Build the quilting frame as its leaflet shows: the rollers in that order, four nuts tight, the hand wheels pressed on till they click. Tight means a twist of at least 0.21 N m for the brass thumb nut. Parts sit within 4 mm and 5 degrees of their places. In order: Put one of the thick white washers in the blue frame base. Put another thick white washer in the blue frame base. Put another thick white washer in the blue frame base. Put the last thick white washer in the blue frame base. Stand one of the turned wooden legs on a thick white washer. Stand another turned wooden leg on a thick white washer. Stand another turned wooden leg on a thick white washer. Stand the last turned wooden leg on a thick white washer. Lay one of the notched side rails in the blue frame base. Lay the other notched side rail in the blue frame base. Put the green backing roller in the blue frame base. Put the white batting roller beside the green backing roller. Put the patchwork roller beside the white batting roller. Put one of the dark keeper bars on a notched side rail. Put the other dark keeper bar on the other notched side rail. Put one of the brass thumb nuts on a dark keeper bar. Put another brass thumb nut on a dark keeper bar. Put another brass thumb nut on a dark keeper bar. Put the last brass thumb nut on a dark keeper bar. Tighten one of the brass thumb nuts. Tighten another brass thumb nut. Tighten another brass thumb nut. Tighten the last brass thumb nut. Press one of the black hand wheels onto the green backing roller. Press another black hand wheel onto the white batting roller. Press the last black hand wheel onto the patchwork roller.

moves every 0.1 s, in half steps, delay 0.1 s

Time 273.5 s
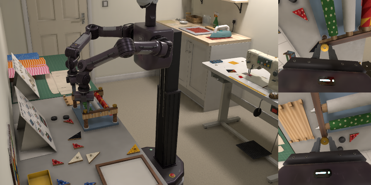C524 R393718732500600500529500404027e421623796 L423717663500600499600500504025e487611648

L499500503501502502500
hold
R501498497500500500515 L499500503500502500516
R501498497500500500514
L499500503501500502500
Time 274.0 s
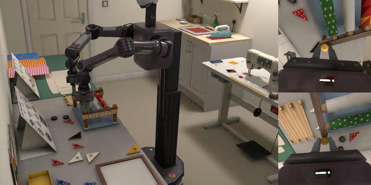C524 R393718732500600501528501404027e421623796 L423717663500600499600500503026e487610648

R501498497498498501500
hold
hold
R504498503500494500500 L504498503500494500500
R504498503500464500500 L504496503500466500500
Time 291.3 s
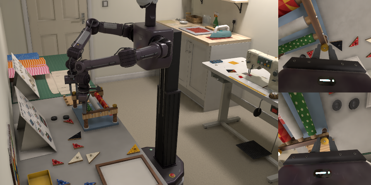C524 R393718732500600500401500489027e423614792 L423717664500600500485500401025e490622643

R501498502500594500500 L502498499498598501500
R503498501500600500500 L502498499498604501500
R503498501500602500500 L502500499498606501500e489476514
R504498500500602500500 L500500500498608501500
R504498500501602502500e499522498 L500500500498608501500
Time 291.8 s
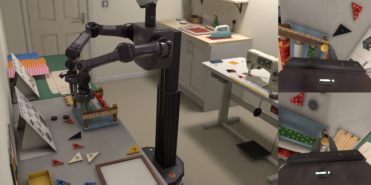C524 R392718732500600500433500575027e422621795 L423718664500600500409500457025e488615646

R504498500501604502500e498508496 L500498500498608501500
R506498499500602500500e501504493 L499498498498608501500e492490511
R506498499500602500500e500502491 L499498498500608500500e495506504
R505498497500602500500e501504493 L499498498500608500500e494506505
R505498497500602500500e500504491 L499498498498608501500e495502504
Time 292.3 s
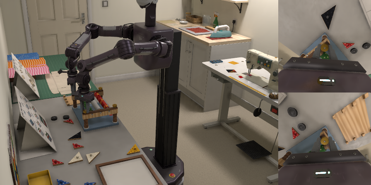C524 R392718733500600500527500596027e421622795 L423718664501600500417500556025e488612647

R505498497500602500500e502500490 L499498498499608503500e494504505
R507498496500602500500e500502491 L497498499499608503500e494504505
R506498495500602500500e500502491 L497498499501608502500e494504505
R505498496498604501500e500504491 L497498499501608502500e495504504
R505498496498604501500e500500491 L497500499501608502500e495504504
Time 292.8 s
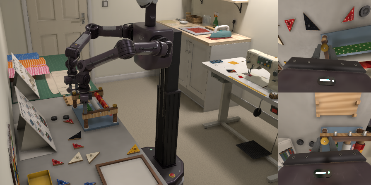C524 R393718733500600501595500530027e421622795 L423718664500600500506500600025e488612647

R505498496498590501500 L498500501501596502500e494506505
R503498496500570500500e499508494 L498500501499574503500
R503498501499546498500 L498500501499550503500
Re500498496 L502500499500524500500
hold
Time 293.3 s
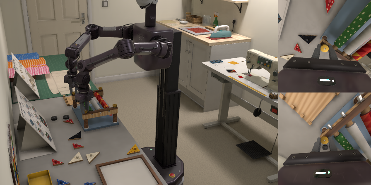C524 R393718732500600500597500475025e421622796 L423718664500600500559500580027e487612647

hold
L503500496498502501500
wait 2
R504498503501522502500 L504500498498522501500e497512499
R504498503501544502500e501500493 L504500498498544501500
R503498501500550500500 L501500497500552500500e494506505
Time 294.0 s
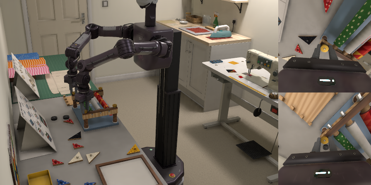C524 R393718732500600500593500464025e421622796 L423718664500600500568500573028e487612647

R503498501500548500500e501504488 L501500497500548500500e496512502
R504498500500532500500 L501500497498530501500
hold
hold
R504498500499516498500 L501498497500520500500
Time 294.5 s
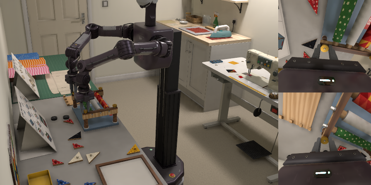C524 R393718732499600500581501441025e421622796 L423718664500600500586500551027e487613647

R504498500499530498500 L501498497500542500500
R504498498500534500500e501500488 L499498498499550503500e498508501
R504498498500530500500 L500498500499546503500
R504498498500520500500e503496487 L499498498501530502500
L500498500500512500500
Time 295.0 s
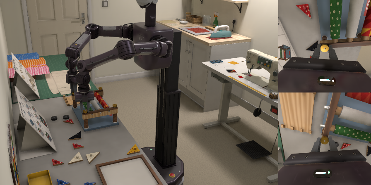C524 R393718732500600500564500424027e421622795 L423718664500600500598500519027e488612647

hold
hold
R504498498500522500500
R504498498500542500500
R504498500500550500500
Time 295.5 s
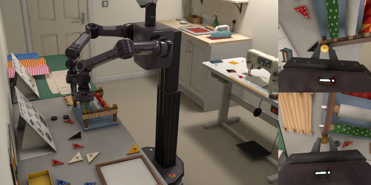C524 R393718732500600501554501416027e421622795 L423718664500600500599500517027e487612647

R504500500500548500500
R504500498499528498500
R504500498
R504500498498502501500
hold
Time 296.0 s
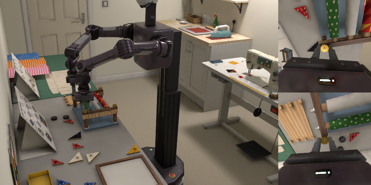C524 R393718732500600501529501404026e421624796 L423718664500600500599500516027e487612647

hold
R504500498500498500516 L500498500501502502516
hold
hold
hold
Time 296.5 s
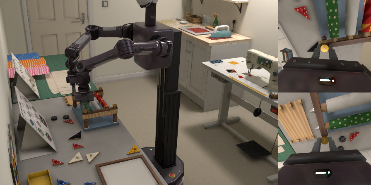C524 R393718732500600500529500404035e421624796 L423718664500600500599500516027e487612647

hold
hold
hold
hold
R503484501 L503484501
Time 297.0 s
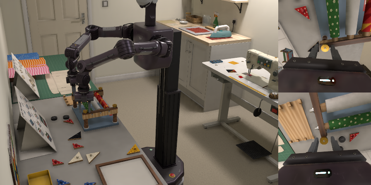C524 R393718732500600500529500404042e421624796 L423718664499600500599500515043e488612647

R505470502500496500500e502472495 L504470500500496500500e497496504
R513466505500478500500e502458499 L516464505500476500500
R520468508500456500500e503464501 L530468512500454500500
R526478512500438500500 L536480514500438500500
R529490513500428500500 L535492516500428500500
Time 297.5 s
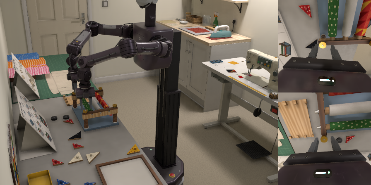C524 R396711733500600500551500414042e422616799 L427710665499600500592501539043e493610642

R527496514500424500500 L532498515500422500500
R524498513502424499500e503482501 L530498512500422500500
R523498511502424499500e503482496 L530498512500422500500
R522498509500424500500e502490504 L529496513500422500500
R522498509500424500500 L526498512500422500500e504498498
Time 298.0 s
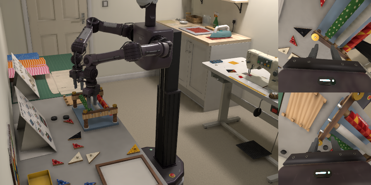C524 R402710736500600501596500471042e422611802 L435710669499600499541501591043e498615637

R520496510500422500500 L524498513500422500500e504494498
R519496511500422500500 L521496512500422500500e506500495
R519498511500424500500 L523498511502422499500e505492497
R519498511500424500500 L523498511502422499500e505494497
R520496510500422500500 L521496512500422500500
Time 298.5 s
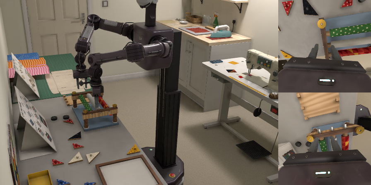C524 R407710738500600500590500544042e424606803 L441710672500600500467500594043e500613636

R520498510500422500500 L523498511500422500500e504500498
R518498509500424500500 L523498511500422500500e505492497
R518498509500424500500e502494499 L526498512500422500500e505504496
R518498509500422500500e501500502 L526498512500422500500e506508495
R520500508502422499500e498508505 L525496510500422500500e504496498
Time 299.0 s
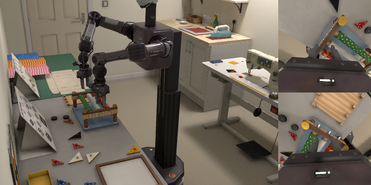C524 R412710741500600500535500594042e425602805 L447709674500600500411500545043e503613634

R520498508500422500500 L523496511500422500500e505494497
R519496511500424500500 L524498513500422500500e506506495
R519496511500424500500e499502507 L526498512500422500500e506500499
R520496508500422500500e497508508 L529498513500422500500e506492499
R519498506500422500500e502494499 L529498513500422500500e507500496
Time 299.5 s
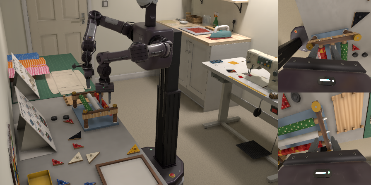C524 R417709743500600500462500592042e425602807 L454709677500600500404500472043e506612633

R519498506500422500500e505484496 L531496514500420500500e510508493
R520496508500424500500e501496502 L534496515502422499500e509500496
R520496510500424500500e499506507 L535498516502426499500e506490499
R520498510500424500500 L535498516500436500500e504496500
R520498510500422500500 L532498515500458500500
